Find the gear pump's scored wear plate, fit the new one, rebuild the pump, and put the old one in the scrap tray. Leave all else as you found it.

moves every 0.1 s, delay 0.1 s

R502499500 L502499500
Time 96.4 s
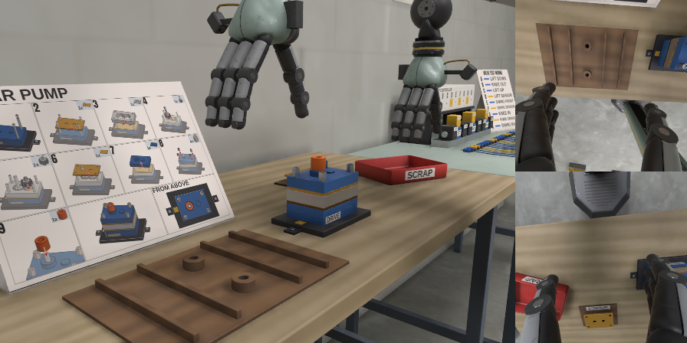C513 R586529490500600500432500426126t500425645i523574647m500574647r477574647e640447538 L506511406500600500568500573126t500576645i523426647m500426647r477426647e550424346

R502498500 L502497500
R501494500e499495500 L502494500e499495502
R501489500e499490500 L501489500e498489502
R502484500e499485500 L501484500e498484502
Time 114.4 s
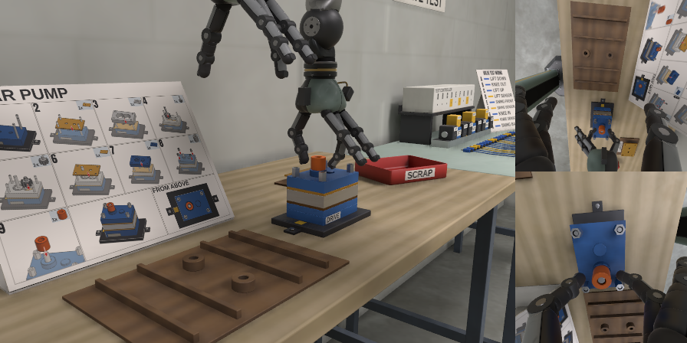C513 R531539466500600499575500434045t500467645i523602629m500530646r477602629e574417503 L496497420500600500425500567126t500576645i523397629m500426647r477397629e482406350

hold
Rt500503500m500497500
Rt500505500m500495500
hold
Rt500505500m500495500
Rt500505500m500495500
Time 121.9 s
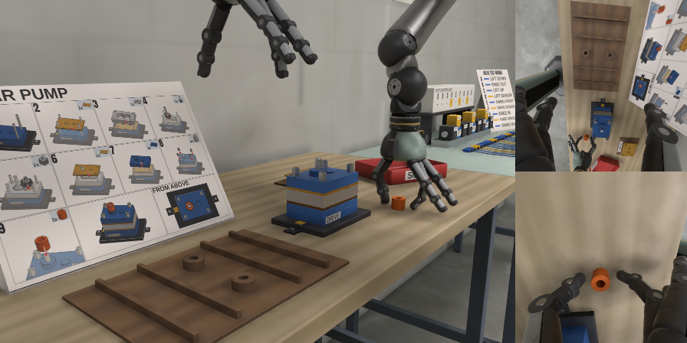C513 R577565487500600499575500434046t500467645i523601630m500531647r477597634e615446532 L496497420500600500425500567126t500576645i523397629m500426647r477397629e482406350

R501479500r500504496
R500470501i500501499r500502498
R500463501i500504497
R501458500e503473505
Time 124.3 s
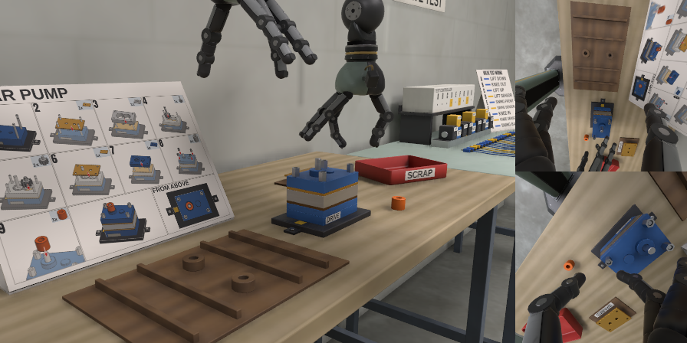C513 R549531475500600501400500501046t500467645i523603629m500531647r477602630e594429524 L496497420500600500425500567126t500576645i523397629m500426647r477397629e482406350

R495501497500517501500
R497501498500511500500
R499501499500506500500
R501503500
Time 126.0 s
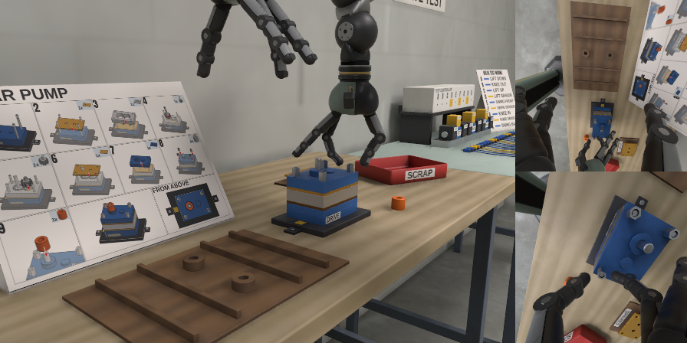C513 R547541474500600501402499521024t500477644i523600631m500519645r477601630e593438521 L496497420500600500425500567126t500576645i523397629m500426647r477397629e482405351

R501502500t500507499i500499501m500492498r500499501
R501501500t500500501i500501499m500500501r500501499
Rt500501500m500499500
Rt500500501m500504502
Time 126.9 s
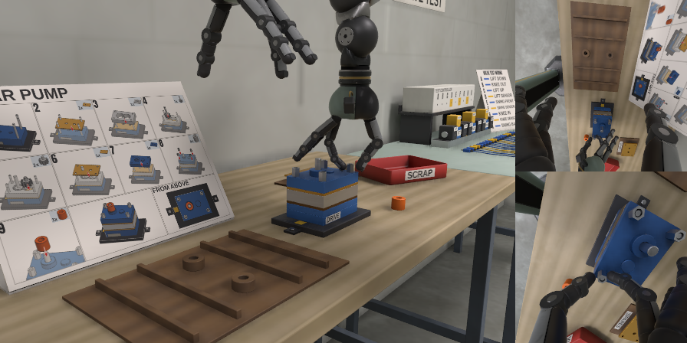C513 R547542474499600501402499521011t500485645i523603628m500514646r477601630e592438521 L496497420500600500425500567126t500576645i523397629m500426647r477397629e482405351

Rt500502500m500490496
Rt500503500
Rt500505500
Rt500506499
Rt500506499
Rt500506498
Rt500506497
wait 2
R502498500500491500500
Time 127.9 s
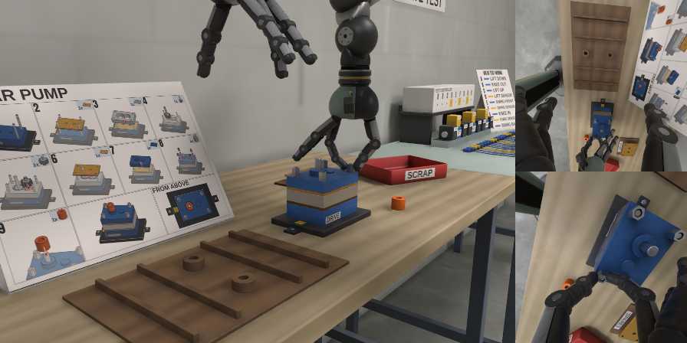C513 R547542474500600501402499521008t500487645i523603628m500514646r477601630e592438521 L496497420500600500425500567126t500576645i523397629m500426647r477397629e482405350

R502498501500480500500e497491500
R502498500500465500500
R501498500500451500500
R501499501500445500500e494486497
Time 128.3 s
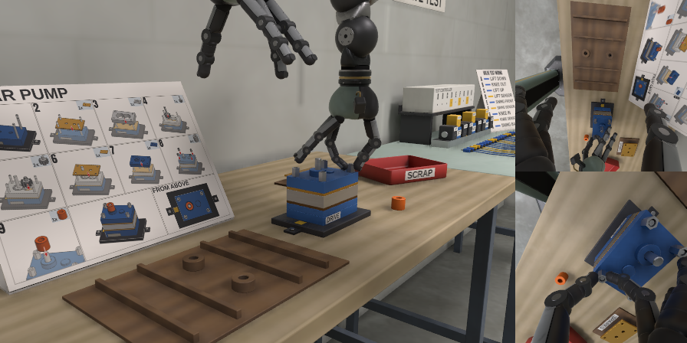C513 R547542474500600501402500481008t500487645i523603628m500514646r477602630e591434521 L496497420500600500425500567126t500576645i523397629m500426647r477397629e482406350

R501498501500443500500
R500499500500444500500
R500499500500444500500e493484495 Le500500503
R500499500500443501500
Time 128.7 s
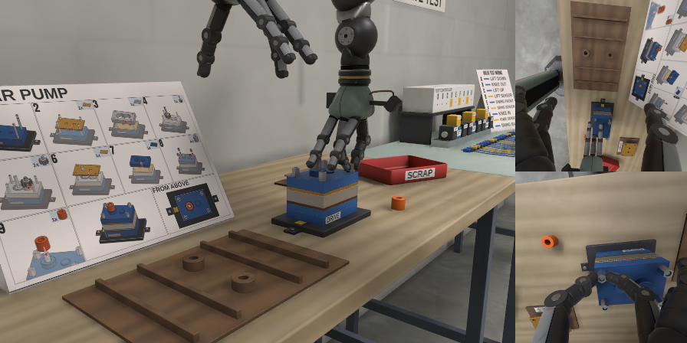C513 R547542473500600500441500419008t500487645i523603628m500513646r477602630e589430519 L496497420500600500425500567126t500576645i523397629m500426647r477397629e482406350

R500499500500444501500e492484493
R500498499500443500500
R500498499500443500500e496495496
R501499499500445500500
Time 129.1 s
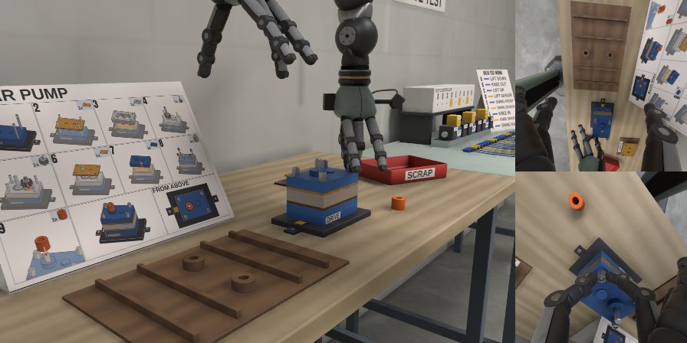C513 R547542473499600500523500403008t500487645i523603628m500513646r477602630e585422517 L496497420500600500425500567126t500576645i523397629m500426647r477397629e482406350

R501499499500444500500e501500502
R501498499500444500500e501504501
R501499499500443500500e500503500
R501499498500443500500e499502499
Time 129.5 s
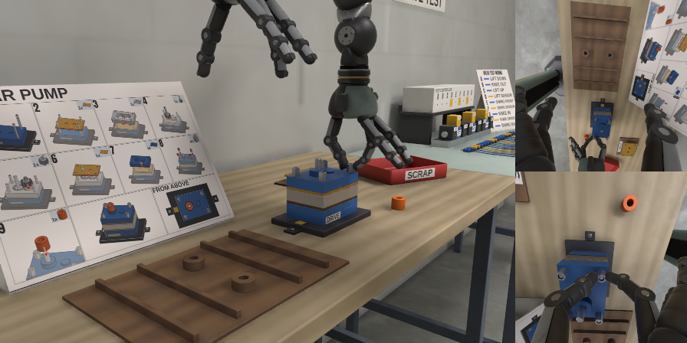C513 R547542473500600500593500464008t500487645i523603628m500513646r477602630e585422517 L496497420500600500425500567126t500576645i523397629m500426647r477397629e482405351

R501499498500445500500e498500498
R501499498500444500500e501501502
R502499498499444500500
R502499498500443500500e499501499
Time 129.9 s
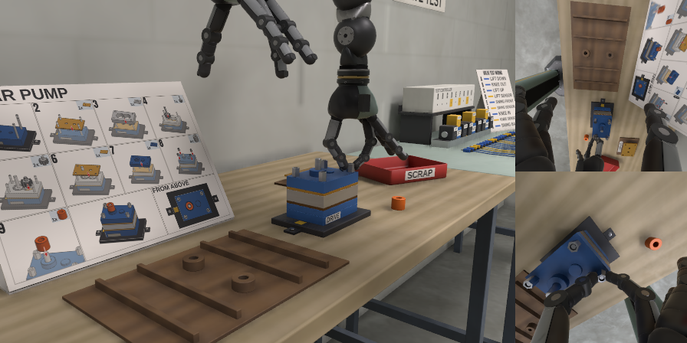C513 R548542473500600500589500546008t500487645i523603628m500513646r477602630e585422516 L496497420500600500425500567126t500576645i523397629m500426647r477397629e482405350

R502499498500443500500e500500501
R503499499500444500500e502505502
R503500499500447500500
R503499499500461500500
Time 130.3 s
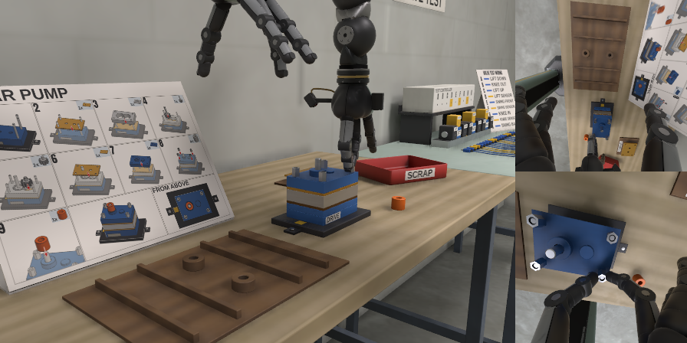C513 R548542473501600500523499597008t500488645i523603628m500514646r477602630e584422516 L496497420500600500425500567126t500576645i523397629m500426647r477397629e482406350

R503499500500476500500e500499500
R503500500499488500500
hold
hold
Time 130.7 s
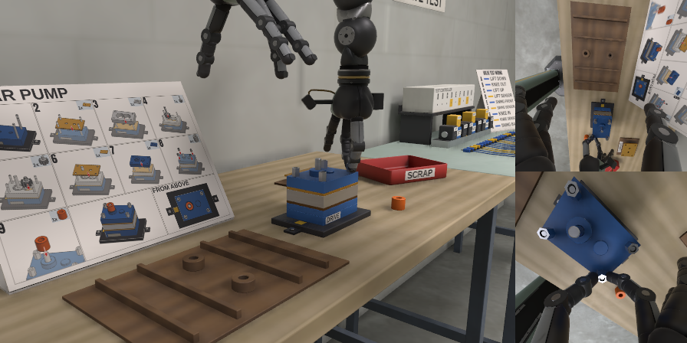C513 R548542474500600500490500600008t500488645i523603628m500514646r477602630e585422516 L496497420500600500425500567126t500576645i523397629m500426647r477397629e482406350

hold
Rt500499500m500492497
R503499500t500499500m500497499r500501499
Rm500501500r500501500
R502499499500502500500
R501499499500507500500t500499500m500501500
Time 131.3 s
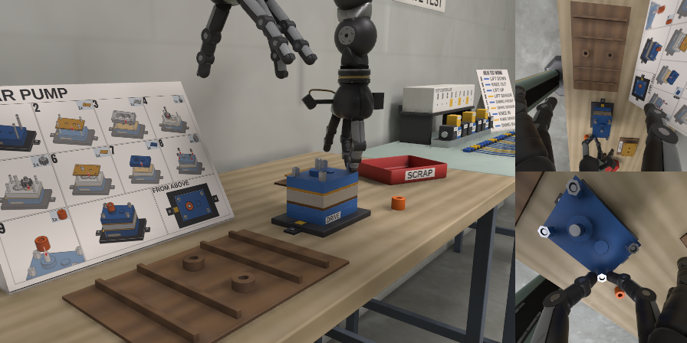C513 R548542473501600500491500600012t500486645i523603628m500515646r477602630e585422516 L496497420500600500425500567126t500576645i523397629m500426647r477397629e482406350

R501499500500514500500m500501500r500501500
R501499500500531500500t500497500m500502500
R501499500500547500500t500496500m500504500
R501499500500554500500m500503500
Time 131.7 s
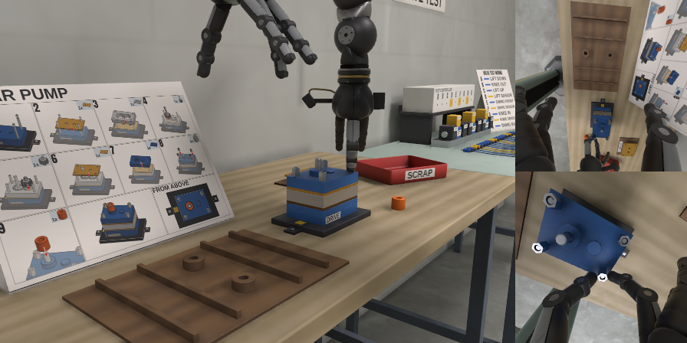C513 R548542473501600499535500594017t500484645i523603628m500518646r477602630e587425518 L496497420500600500425500567126t500576645i523397629m500426647r477397629e482406350

R501499501501556500500t500497500
R501499500501555500500t500497500
R501500500500555500500i500500501m500499500
R501500501500556500500
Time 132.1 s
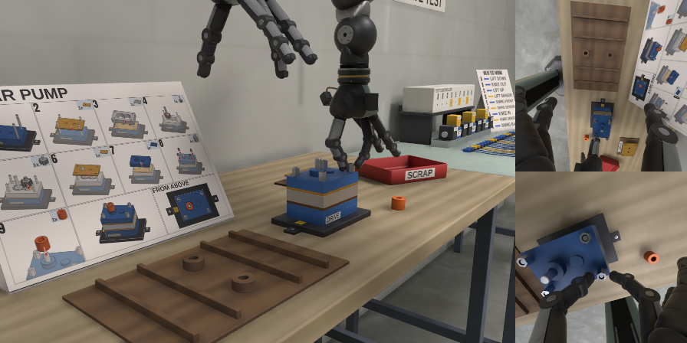C513 R548542473501600499594500535021t500480645i523603628m500520646r477601631e590433520 L496497420500600500425500567126t500576645i523397629m500426647r477397629e482406350

R501500501500556500500e506512503
R502500501500556500500t500499500r500502498
R502499500500555500500
R502499500500555500500
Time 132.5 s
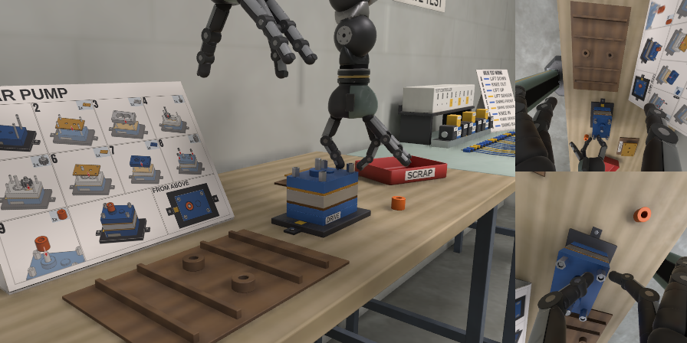C513 R547542473500600499588499453022t500480645i523603629m500519646r477601631e593439522 L496497420500600500425500567126t500576645i523397629m500426647r477397629e482406350

R502499501500556500500e501502500
R502500501500556500500e499499499
R501500500500556500500e500503499
R502500500500556500500e499501499
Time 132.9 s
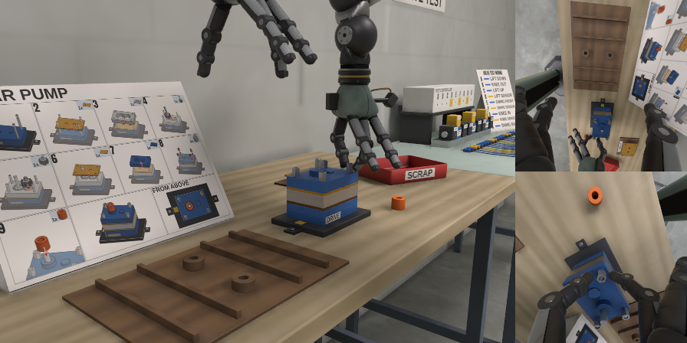C513 R547542473499600499522499403022t500479645i523603629m500519646r477601631e594440522 L496497420500600500425500567126t500576645i523397629m500426647r477397629e482405350

R502499500500556500500e499501499
R502499500500555500500e498498499
R502499500500556500500e499500499
R501499499500556500500e498498499
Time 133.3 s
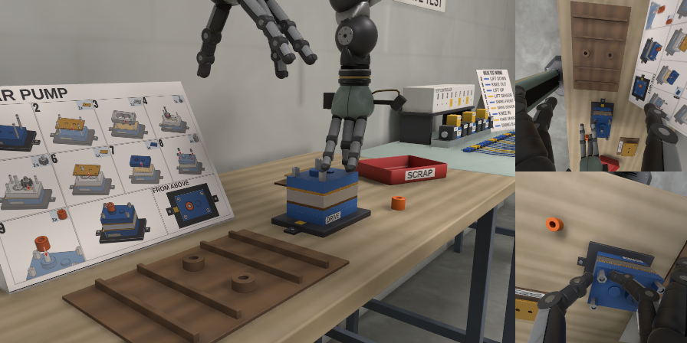C513 R547542473499600500442500419022t500479645i523603629m500519646r477601631e594440522 L496497420500600500425500567126t500576645i523397629m500426647r477397629e482405350

R501500499500557500500e498499499
R501499499500555500500
R501499499500556500500e500501500
R502500500500556500500e500500500
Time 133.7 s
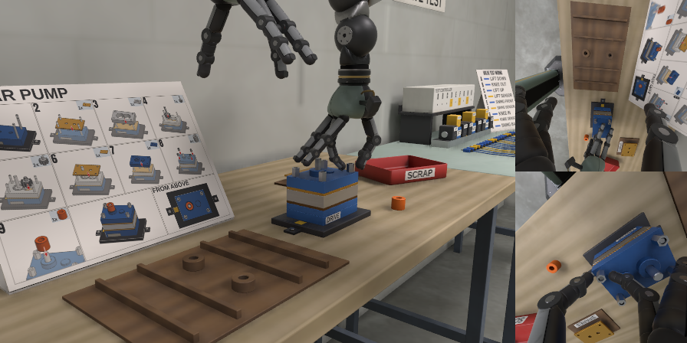C513 R547542474500600500400500491022t500479645i523603629m500519646r477601631e593440521 L496497420500600500425500567126t500576645i523397629m500426647r477397629e482406350

R501500499500553500500
R502500499500538500500
R502499500500521501500
R502500500500509501500
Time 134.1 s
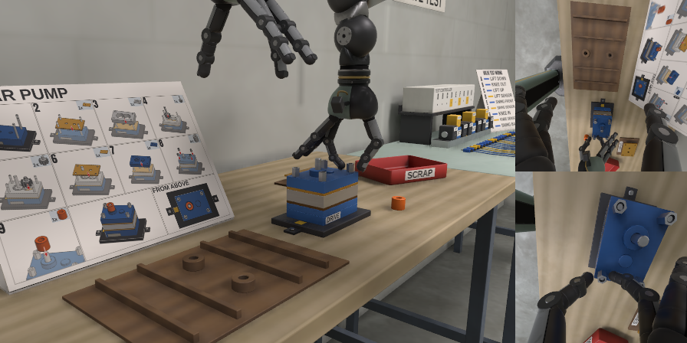C513 R547542474500600501412500547022t500479645i523603629m500519646r477601631e595443522 L496497420500600500425500567126t500576645i523397629m500426647r477397629e482405350

hold
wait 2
Rt500508500i500503497m500491497r500503497
Rm500490497
Rm500490497
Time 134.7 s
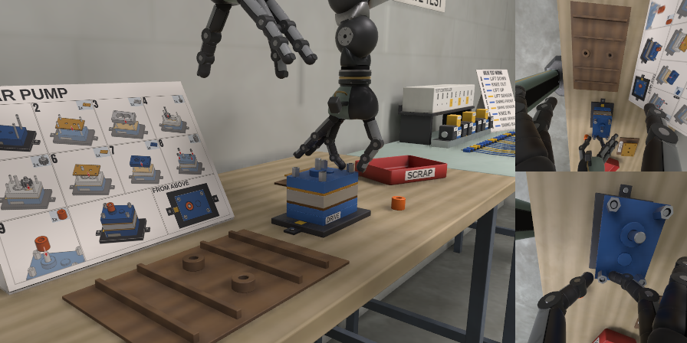C513 R547542474500600501413499550015t500482645i523603628m500515645r477601631e595443522 L496497420500600500425500567126t500576645i523397629m500426647r477397629e482405350

Rm500491496r500503497
Ri500502498m500491496
Rt500503499
Rt500504498
Rt500506498
Rt500506497
Rt500507497
hold
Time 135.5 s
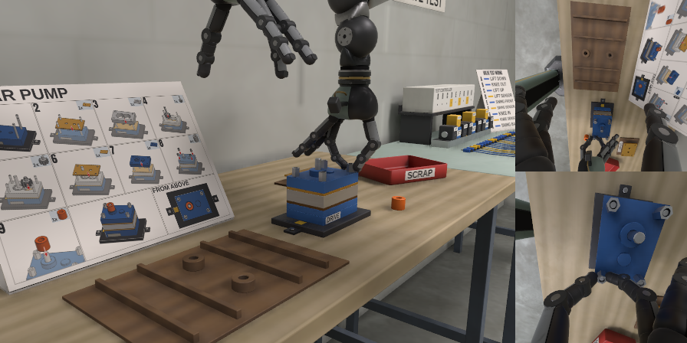C513 R547542474500600501413499549009t500487645i523605627m500514645r477601631e595444522 L496497420500600500425500567126t500576645i523397629m500426647r477397629e482405350

hold
R502497501500491500500
R502497501500480500500e497491500
R502497501500466500500
R502497500500453500500
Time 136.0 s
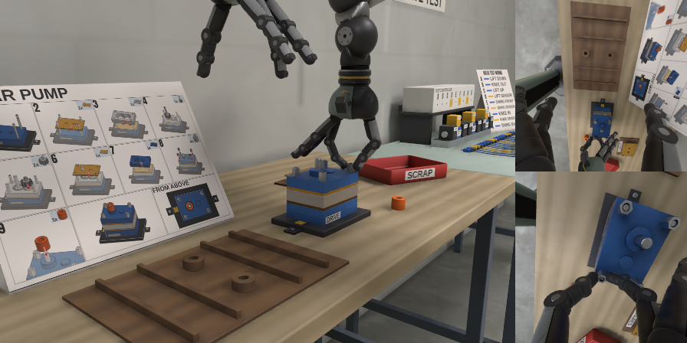C513 R547542474500600500404499529009t500487645i523605627m500514645r477601631e594442522 L496497420500600500425500567126t500576645i523397629m500426647r477397629e482405350

R501498501500447500500e494485499
R501498501500445500500
R501498501500445500500
R501498500500445500500
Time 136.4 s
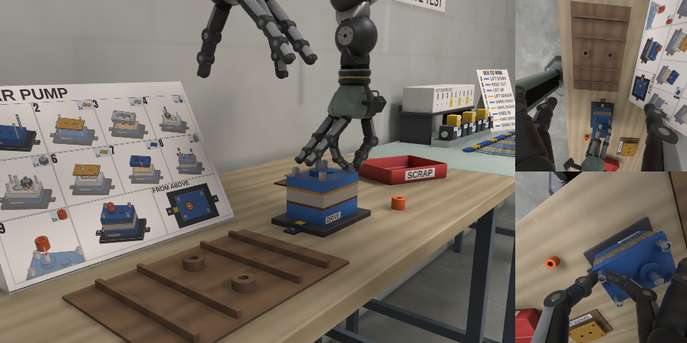C513 R547542474500600500419500442009t500487645i523605627m500514645r477601631e591435521 L496497420500600500425500567126t500576645i523397629m500426647r477397629e482406350

R501498500500446501500e494485497
R500498500500445501500
R500499500500445500500t500500501
R501499500500444500500e493485495
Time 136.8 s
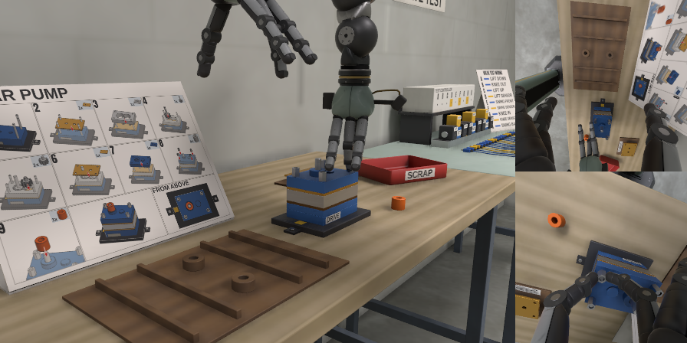C513 R547542473499600500488500401009t500487645i523605627m500513645r477601631e589429519 L496497420500600500425500567126t500576645i523397629m500426647r477397629e482405350

R501498500500445500500
R501499500500445500500t500502499
R501499500500445500500t500504498
R501499501500446500500t500506497e497493498
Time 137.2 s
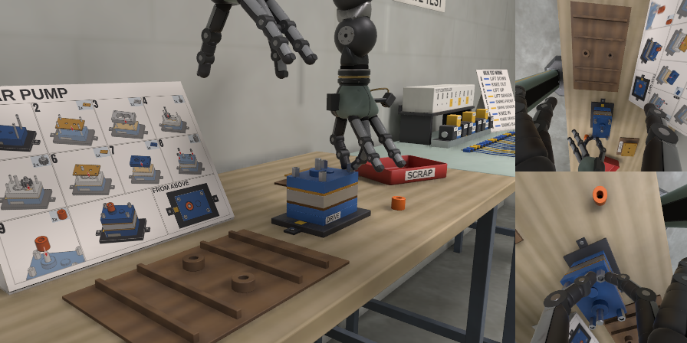C513 R547542473500600499566500425009t500485646i523605627m500512644r477601631e586423517 L496497420500600500425500567126t500576645i523397629m500426647r477397629e482405351

R501499500500445500500
R501499500500445501500e500499500
R501498499500445501500e501500501
R501498499500446500500e500502500
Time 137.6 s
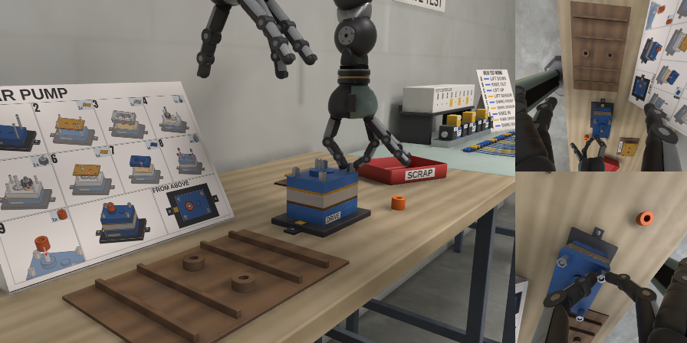C513 R548542473500600499600500499009t500486645i523605627m500513644r477601631e585422517 L496497420500600500425500567126t500576645i523397629m500426647r477397629e482406350

R501499500500446500500e499500499
R501499500500445500500e500501500
R502499499500445500500e498499498
R502499499500446500500e500499501
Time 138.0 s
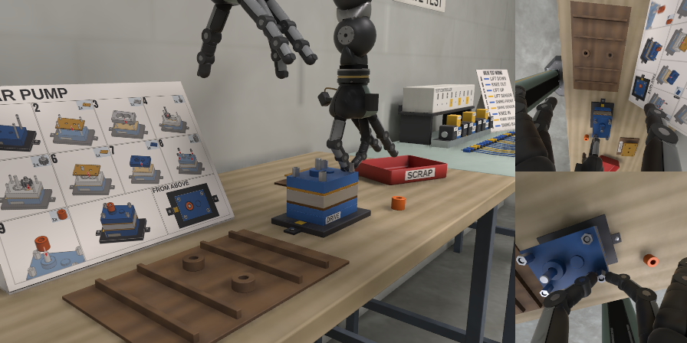C513 R548542473501600500568500573009t500486645i523605627m500513644r477601631e585421516 L496497420500600500425500567126t500576645i523397629m500426647r477397629e482406350

R502499499500445500500e502502503
R502499499500448501500e502503502
R502498499500460500500
R502498499500476500500
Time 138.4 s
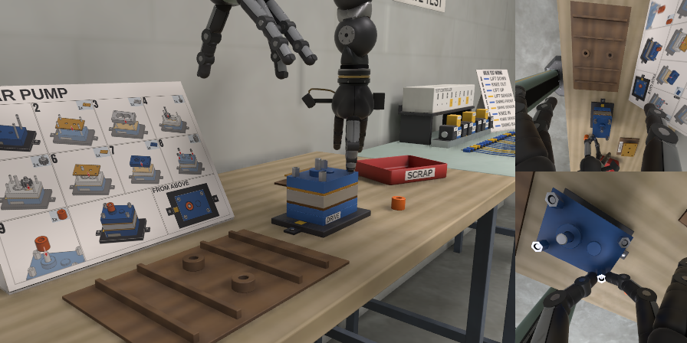C513 R548542474500600500501500600009t500486645i523605627m500513644r477601631e585421516 L496497420500600500425500567126t500576645i523397629m500426647r477397629e482406350

R502499499500489500500
R502499499500497500500
hold
hold
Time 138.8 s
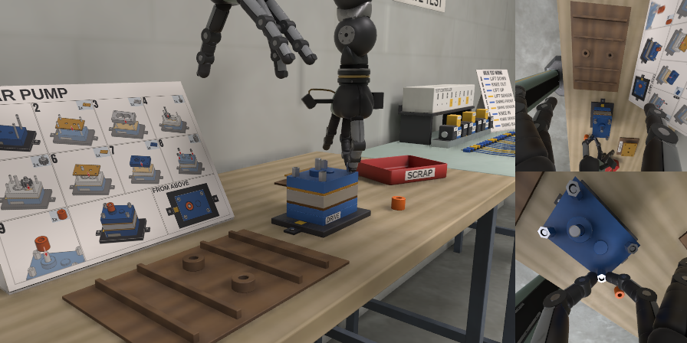C513 R548542474500600500490500600009t500486645i523605627m500513644r477601631e584421516 L496497420500600500425500567126t500576645i523397629m500426647r477397629e482405350

Rt500501500m500496498r500502498
Rt500501500i500501500m500500501r500501500
R502499499500501500500t500499500m500501500
R501499499500502500500
R501499500500506500500t500498500i500500501m500500499r500499501
R501499500500513500500t500498500i500501500m500500499r500498502
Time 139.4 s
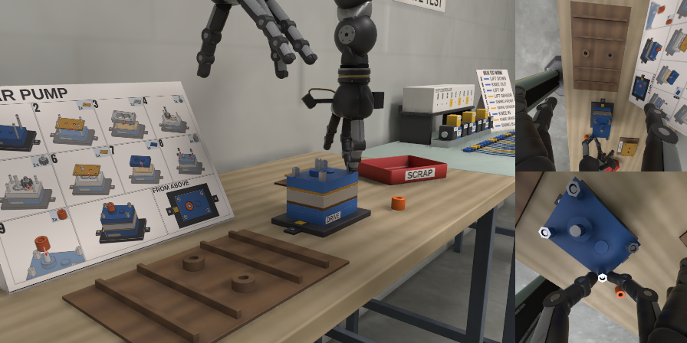C513 R548541473501600500493500600012t500486645i523605626m500516645r477601630e584421516 L496497420500600500425500567126t500576645i523397629m500426647r477397629e482406350

R501500500500531500500t500497500i500499501m500502500
R501500501500547500500r500500501
R501499501500555501500m500501500r500501499
R501499500500556501500t500498500r500502499
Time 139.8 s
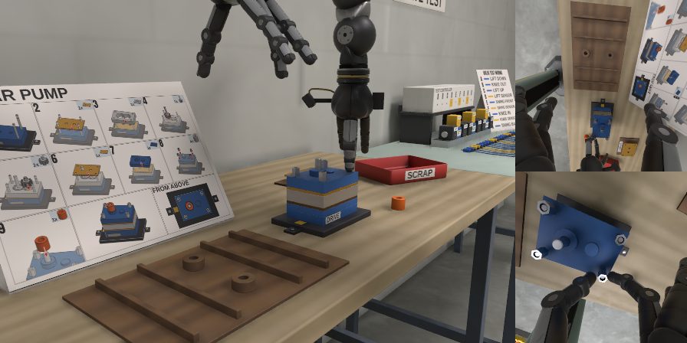C513 R548542473501600500545500589017t500483645i523604627m500517645r477600632e587427518 L496497420500600500425500567126t500576645i523397629m500426647r477397629e482406350

R501499500500555500500t500497500r500502498
R501499501500556499500t500497500i500499501m500501501e505513503
R501499501500556500500r500502498
R501499501500555500500
